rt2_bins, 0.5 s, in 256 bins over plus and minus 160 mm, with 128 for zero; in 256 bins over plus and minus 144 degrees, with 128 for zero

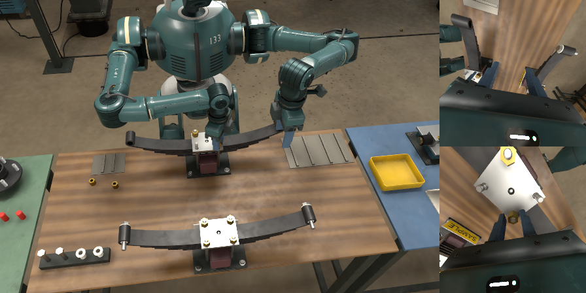R 349 45 144, 0 0 -100, -87 48 0, 30. L 481 209 312, 0 0 -100, 100 1 0, 57. Base. Camera 1069 -47 1004, -63 9 -77, 12 99 1

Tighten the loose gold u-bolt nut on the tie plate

0 128 128 128 128 128 184 185 128 128 128 128 128 128 123 128 128 128
